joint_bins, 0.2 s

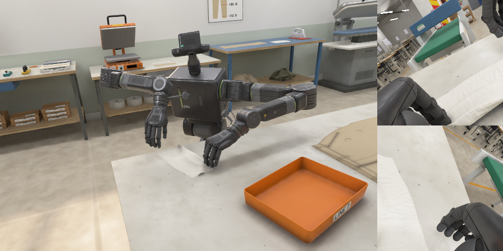R joints 124 17 -95 105 -106 81 -99, 510 29 912, -1 -3 -100, 99 16 -1, 64, tips 15 7 124, 21 86 125, 4 87 125, -12 87 122, -28 89 109. L joints 122 76 -111 117 87 -27 16, 542 244 871, 25 -30 -92, -81 45 -37, 0, tips 14 -36 125, 21 -51 126, 4 -51 126, -13 -47 122, -27 -48 109. Torso joints 143. Camera 1380 584 1407, -83 -41 -39, -42 91 -6

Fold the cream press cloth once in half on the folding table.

123 138 131 131 129 111 96 170 128 128 128 128 128 128 128 128 128 128 128 128 128 128 128 128 128 128 128 128 128 128 0 128 128 128 128 128 128 128 128 128 128 128 128 128 128 128 128
